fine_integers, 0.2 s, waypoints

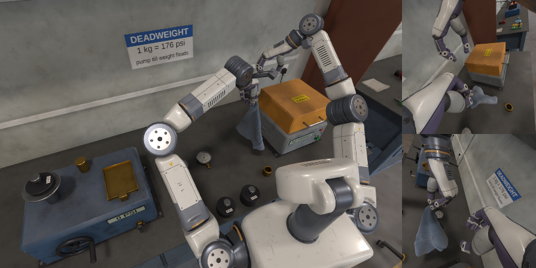R 615 -156 1394, -1 0 -100, 44 90 0, 34, tips 15 22 124, 21 71 126, 4 71 126, -13 72 122, -28 74 109. L 521 -62 1332, -13 -21 -97, -83 55 -1, 0, tips 14 -46 123, 22 -52 126, 4 -43 123, -13 -47 121, -27 -49 109. Base. Camera -92 311 1854, 68 -18 -72, -24 -97 1
61460,-15559,139393,-7155,-30524,8,3429,1522,2203,12448,2127,7114,12552,412,7149,12555,-1260,7206,12201,-2784,7420,10925,52099,-6224,133249,13798,-25744,1915,0,1392,-4614,12307,2249,-5239,12632,350,-4288,12294,-1256,-4679,12145,-2726,-4927,10940,0,0,0

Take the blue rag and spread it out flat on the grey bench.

60898,-17605,139390,-7150,-30524,5,3453,1514,2225,12446,2088,7170,12542,402,7194,12534,-1287,7164,12174,-2769,7435,10912,52006,-5991,134505,11612,-27639,1320,0,2044,-8034,10250,1803,-2634,11359,532,-3716,11957,-1255,-4672,12145,-2707,-4993,10936,-1,-8,-1
